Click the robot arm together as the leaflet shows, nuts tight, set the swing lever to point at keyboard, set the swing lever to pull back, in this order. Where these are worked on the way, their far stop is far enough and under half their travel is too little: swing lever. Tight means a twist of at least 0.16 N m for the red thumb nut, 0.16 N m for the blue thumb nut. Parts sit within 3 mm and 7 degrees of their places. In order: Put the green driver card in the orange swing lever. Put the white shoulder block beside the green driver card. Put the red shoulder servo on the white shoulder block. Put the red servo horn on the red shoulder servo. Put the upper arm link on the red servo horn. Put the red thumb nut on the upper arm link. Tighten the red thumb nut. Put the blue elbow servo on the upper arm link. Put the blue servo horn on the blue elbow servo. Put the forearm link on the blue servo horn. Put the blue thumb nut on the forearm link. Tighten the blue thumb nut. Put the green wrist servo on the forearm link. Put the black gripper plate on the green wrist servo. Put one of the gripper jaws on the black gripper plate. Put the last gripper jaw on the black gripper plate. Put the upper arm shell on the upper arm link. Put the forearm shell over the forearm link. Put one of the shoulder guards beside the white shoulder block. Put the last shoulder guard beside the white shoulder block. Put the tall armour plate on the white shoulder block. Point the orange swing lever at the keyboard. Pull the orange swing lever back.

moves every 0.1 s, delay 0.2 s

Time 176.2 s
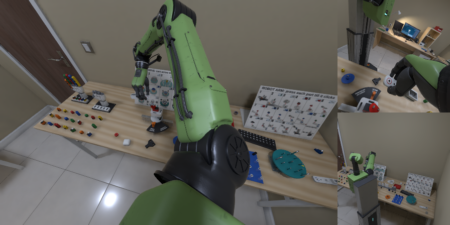C550 R469602364512598486464492407025t514524625i524564625m506564625r490543556e505521347 E442550

R500501500
R500503499e500503500
R500504499e500505500
R500503500
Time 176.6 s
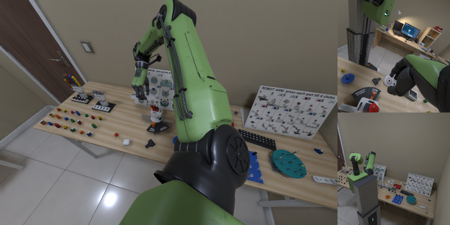C550 R469602364513598487464492407025t514524625i524564625m506564625r490543556e505521347 E442550

Rt502513497i499495499
hold
hold
R503514508503500504500
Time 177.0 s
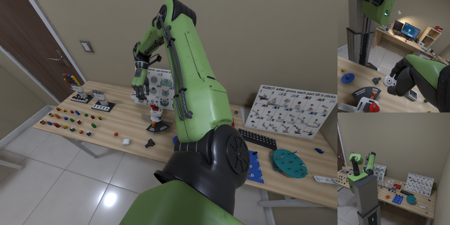C550 R469602364513598486464492407025t515524625i524564625m506564625r490543556e505521347 E442550

R507528516506500509500
R511537520508500511500
R512535520508500510500
R509530513508500507500
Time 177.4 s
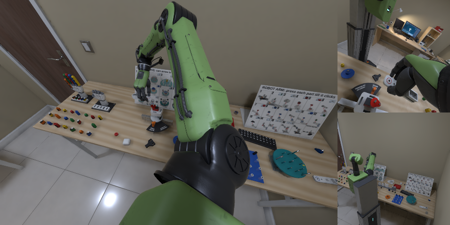C550 R471609369505600492464494407025t515524625i524564625m506564625r490543556e509525349 E442550

R504523506506500505500
R501513501
R500504500501500501500
hold
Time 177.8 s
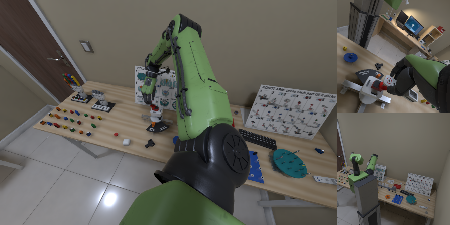C550 R474621374495600501465499406025t515524625i524564625m506564625r490543556e512530351 E442550

hold
hold
R499500500
R499501500501499500500t500513497i499494498m500494497
R499503500501498500500
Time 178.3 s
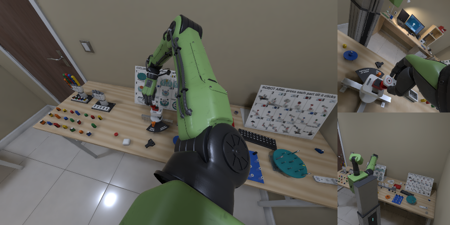C550 R474621374495600502465500406025t515524625i524564625m506564625r490543556e512529351 E442550

hold
R500501500
hold
hold
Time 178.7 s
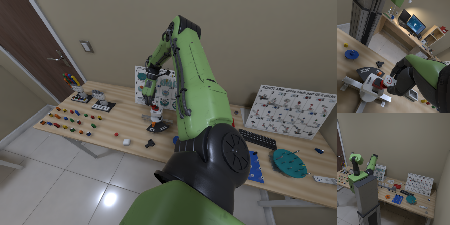C550 R474622374495600502467501406025t514524625i523564625m506564625r490543556e511530351 E442550

R500500500
hold
R500503500e499503500
R500506500e499506500
R499506500e499506500
R499502500e500502500
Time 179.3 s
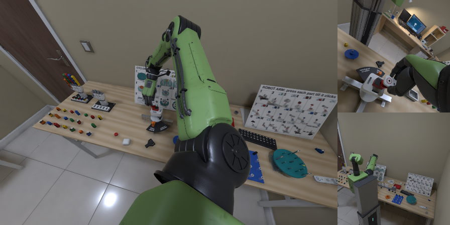C550 R474622374495600502467501406025t514524625i523564625m506564625r490543556e511530351 E442550

hold
hold
hold
hold
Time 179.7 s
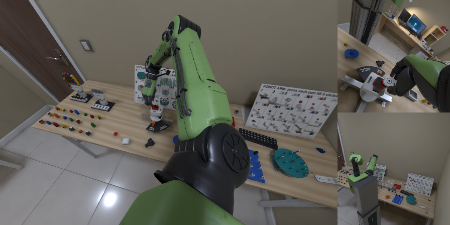C550 R473622374495600502467501406025t514524625i523564625m506564625r490543556e511530351 E442550

R500502500
R500505500e500505500
R500509500e500509500
R500508500e500509500
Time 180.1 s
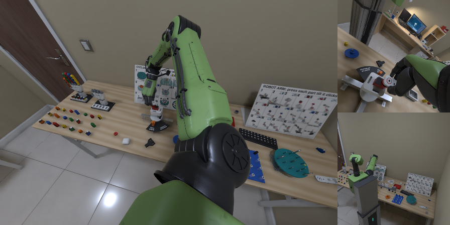C550 R474622374495600503467501406025t514524625i523564625m506564625r490543556e511530351 E442550

hold
hold
hold
R500501500
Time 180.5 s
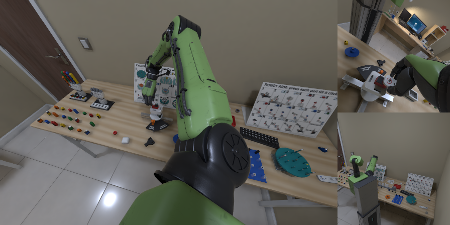C550 R474622374495600502467500406025t514524625i524564625m506565625r490543556e511530351 E442550

R500504500e499504500
R499507500e500507500
R499506500
hold
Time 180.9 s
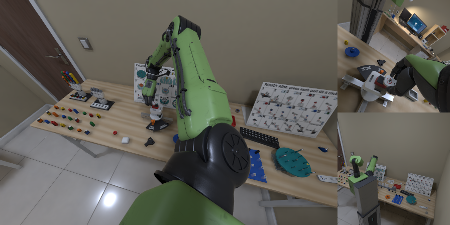C550 R473622374495600502467501406025t514524624i523564625m506564625r490543556e511530351 E442550

R500503500
hold
hold
hold
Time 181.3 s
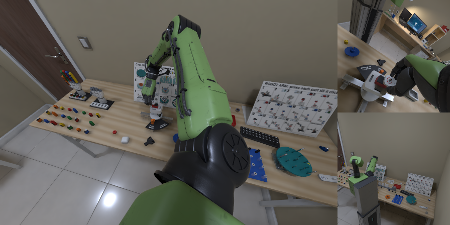C550 R473621374495600503467501406025t515524624i524564625m506564624r490543556e511529351 E442550

R500500500e500498500
R500498500e500495500
R500498500e500495500
hold
hold
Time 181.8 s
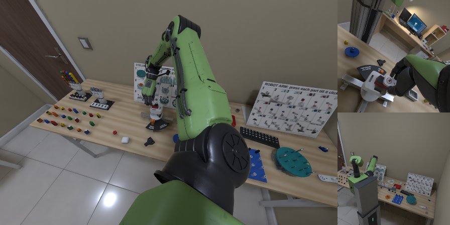C550 R474622374495600502467501406025t515524624i524564625m506565625r490543556e511530351 E442550

hold
R500498500
R500497500
hold
hold
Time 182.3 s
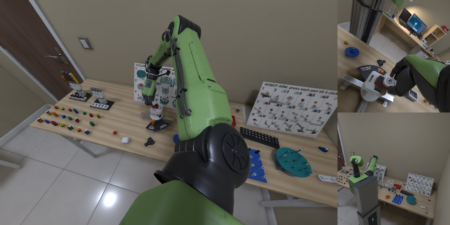C550 R474622374495600502467500406025t515524624i524564625m506565625r490543556e511530351 E442550

Rt500510498i499494499m500496499
Rt500506499i499496499m500498500r500499501
Rt501503500i500498500m500498500r500499502
Rt501504499m500497499
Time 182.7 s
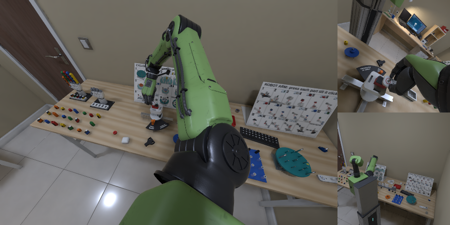C550 R473621374494600502467500406017t514530623i523561625m506562624r490542556e511529351 E442550

Rt501503500i500499500m500499500r500500502
Rt501497500i500504500m500504500r500499504
Rt500491501i500510501m500509501r500498507
Rt500489501i500511501m500511501r500498507
Rt500488501i500508500
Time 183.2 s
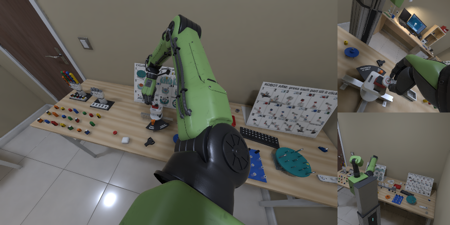C550 R473621374494600502467500406021t515530623i523566625m506567625r490541562e511529351 E442550

Rt500488501
Rt500496500
Rt500501500
R499494499499500499500
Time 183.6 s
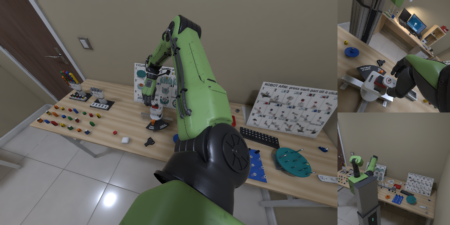C550 R474622374494600502467500406042t515517624i523574625m506574626r490540566e511530350 E442550

R499484500497500497500
R499472501495500495500
R499463501493500494500
R499467500494500495500
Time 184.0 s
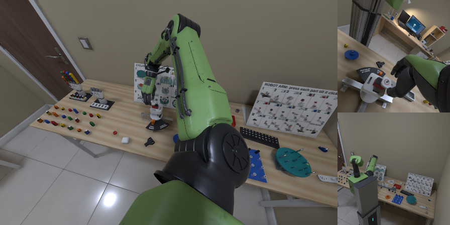C550 R473616374498600498466498406039t515520624i523574625m506574626r490540566e510528350 E442550

R500483500
hold
hold
hold
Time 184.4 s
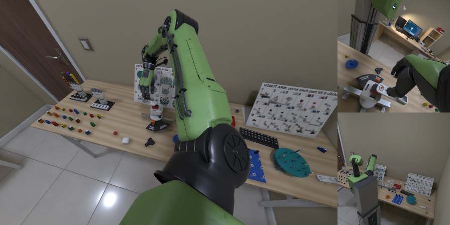C550 R474608374503600493466494406039t515520624i523574625m506574626r490540566e509527349 E442550

R500501499e500503500
R500503499e500505500
R500504500e500506500
Re499504500
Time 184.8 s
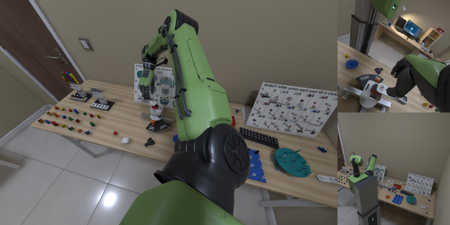C550 R474608374503600493466494406039t515520624i523574625m506574626r490540566e509526350 E442550

R499501500
hold
hold
hold
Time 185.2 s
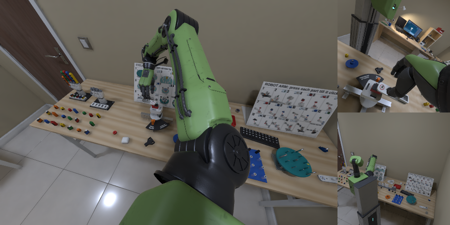C550 R473608374503600493466494406039t515520624i523574625m506574626r490540566e509526349 E442550

hold
B500500501
B500500503
hold
B502500509
B507500521
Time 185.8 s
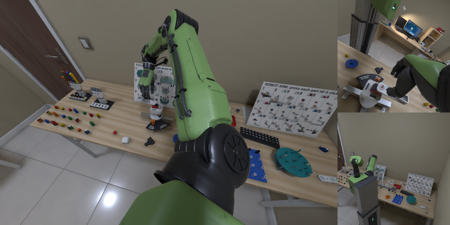C550 R473608374503600493466494406039t515520624i523574625m506574626r490540566e508526349 E442550

B512500537
R496500500 B516501551
B520501562
B523501569
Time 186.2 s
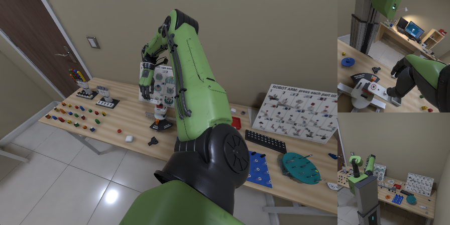C550 R473608374502600493466494406039t515520624i523574625m506574626r490540566e504526350 E442550

R499500499 B524501572
B523502573
R499500499 B521501568
B519501559
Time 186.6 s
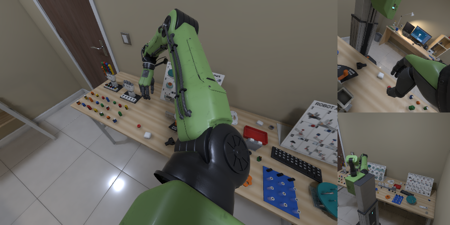C550 R473608374503600493466494406039t515520624i523574625m506574626r490540566e504526350 E442550

B516501547
R502499500 B511501533
B505500516
R503500500
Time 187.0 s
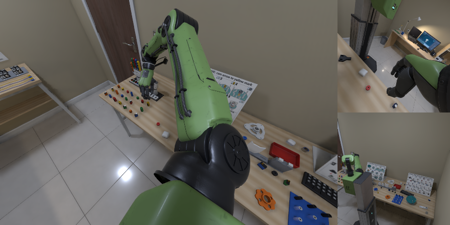C550 R473608374503600493466494406039t515520624i523574625m506574626r490540566e507526349 E442550

hold
hold
R499500500
hold
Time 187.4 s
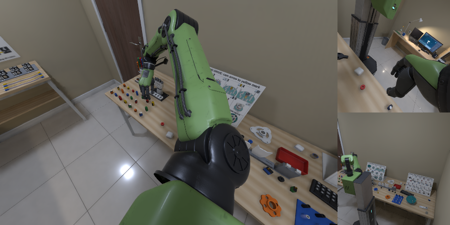C550 R473608374503600493466494406039t515520624i523574625m506574626r490540566e508526349 E442550

hold
hold
R500501500
R500506500e500506500
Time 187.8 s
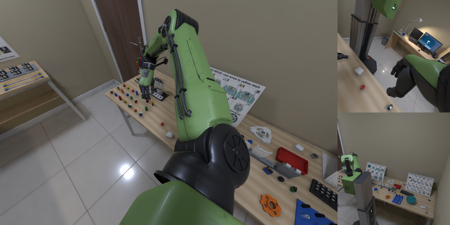C550 R473608374503600493466494406039t515520624i523574625m506574626r490540566e509526349 E442550

R499514500e500514500
R500517500e500518500
R500514500e500514500
Re500506500
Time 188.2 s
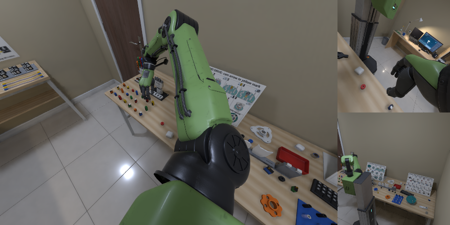C550 R474608374503600493466494406039t515520624i523574625m506574626r490540566e509527349 E442550

hold
hold
hold
R501502500500501500500t500501500m500499500
